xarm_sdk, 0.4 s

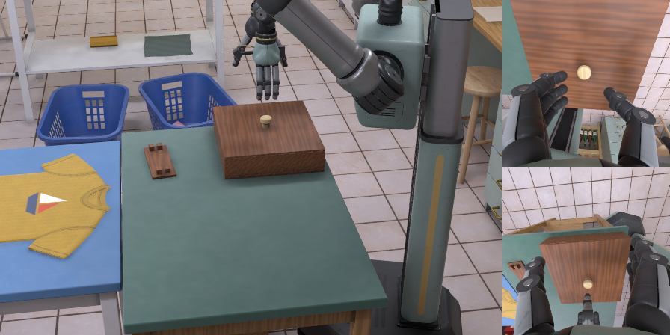R 434 -169 212, 1 0 -100, -95 -30 -1, 126, tips 0 -76 145, 23 74 147, 0 74 147, -23 74 147. L 391 -4 193, 0 6 -100, 26 -96 -6, 56, tips 0 37 145, 23 -37 147, 0 -37 147, -23 -37 147. Base. Camera 78 2083 1191, 15 -85 -51, -99 -16 -1
right.set_servo_cartesian([434.4, -169.0, 211.9, -179.4, 0.0, -72.6])
right.set_gripper_position(850)
right.move_thumb(0.0, -75.9, 144.7)
right.move_index(23.0, 74.1, 146.6)
right.move_middle(0.0, 74.1, 146.6)
right.move_ring(-23.0, 74.0, 146.6)
left.set_servo_cartesian([391.5, -3.6, 193.1, -176.4, -0.8, 15.0])
left.set_gripper_position(379)
left.move_thumb(0.0, 37.2, 144.9)
left.move_index(23.0, -36.8, 146.5)
left.move_middle(0.0, -36.8, 146.8)
left.move_ring(-23.0, -36.5, 146.5)
base.move(0.0, 0.0, 0.0)

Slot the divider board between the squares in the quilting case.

right.set_servo_cartesian([434.7, -169.1, 211.4, -179.4, 0.0, -72.6])
right.move_thumb(0.0, -76.0, 145.4)
right.move_index(23.0, 74.2, 146.8)
right.move_middle(0.0, 74.2, 146.5)
right.move_ring(-23.0, 73.4, 146.4)
left.set_servo_cartesian([391.8, -3.8, 211.7, -176.1, -0.5, 15.0])
left.set_gripper_position(381)
left.move_thumb(0.0, 38.0, 144.6)
left.move_index(23.0, -36.5, 146.5)
left.move_middle(0.0, -36.4, 146.7)
left.move_ring(-23.0, -37.0, 146.7)
